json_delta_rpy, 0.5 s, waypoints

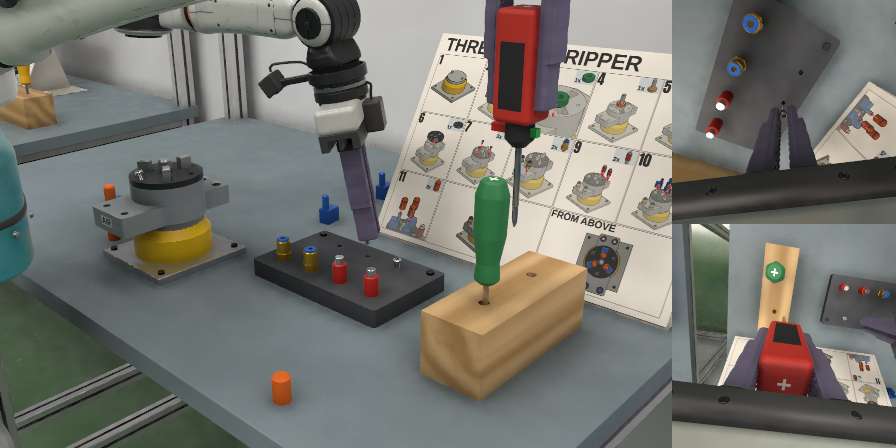R 568 -314 257, 0 -1 -100, -25 97 -1, 42. L 519 -111 62, 13 -11 -99, 64 77 0, 10. Base. Camera 53 -853 414, 46 81 -37, 86 -50 -3

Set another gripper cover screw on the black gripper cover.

{"right": {"position": {"x": -0.2, "y": 0.2, "z": 1.3}, "grip": 0.25}, "left": {"position": {"x": -5.8, "y": 7.5, "z": 59.8}, "rotation": {"roll": -0.1, "pitch": -0.1, "yaw": -2.3}, "grip": 0.00}, "base": {"forward": -0.1, "left": 0.0, "turn_left": 0.0}}
